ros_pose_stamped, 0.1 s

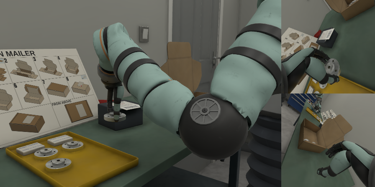R 437 -398 167, 9 19 -98, 45 87 21, 44, tips 13 11 105, 18 68 105, 4 67 105. L 405 343 103, 0 1 -100, -84 54 1, 48, tips 12 -9 104, 18 -70 105, 3 -69 105. Base. Camera -114 760 276, 70 -69 -18, -70 -72 0
right_pose: {position: {x: 0.4374, y: -0.3977, z: 0.1672}, orientation: {x: 0.234, y: 0.967, z: 0.101, w: 0.024}}
right_gripper: {position: 0.0442}
right_thumb: {thumb_x: 0.0127, thumb_y: 0.0106, thumb_z: 0.1048}
right_index: {index_x: 0.0178, index_y: 0.0675, index_z: 0.1051}
right_middle: {middle_x: 0.0036, middle_y: 0.0673, middle_z: 0.1051}
left_pose: {position: {x: 0.4051, y: 0.3435, z: 0.1027}, orientation: {x: -0.479, y: 0.878, z: 0.004, w: 0.002}}
left_gripper: {position: 0.0479}
left_thumb: {thumb_x: 0.0119, thumb_y: -0.0088, thumb_z: 0.1044}
left_index: {index_x: 0.0177, index_y: -0.0696, index_z: 0.1053}
left_middle: {middle_x: 0.0026, middle_y: -0.0691, middle_z: 0.1049}
base: {forward: 0.0000, left: 0.0000, turn_left: 0.000}

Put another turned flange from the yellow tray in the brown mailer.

right_pose: {position: {x: 0.4377, y: -0.3980, z: 0.1669}, orientation: {x: 0.234, y: 0.967, z: 0.102, w: 0.024}}
right_gripper: {position: 0.0439}
right_thumb: {thumb_x: 0.0127, thumb_y: 0.0107, thumb_z: 0.1048}
right_index: {index_x: 0.0185, index_y: 0.0676, index_z: 0.1049}
right_middle: {middle_x: 0.0036, middle_y: 0.0670, middle_z: 0.1050}
left_pose: {position: {x: 0.4004, y: 0.2829, z: 0.1114}, orientation: {x: -0.477, y: 0.879, z: 0.002, w: 0.000}}
left_gripper: {position: 0.0330}
left_thumb: {thumb_x: 0.0158, thumb_y: -0.0438, thumb_z: 0.0953}
left_index: {index_x: 0.0170, index_y: -0.0455, index_z: 0.1004}
left_middle: {middle_x: 0.0033, middle_y: -0.0564, middle_z: 0.1020}
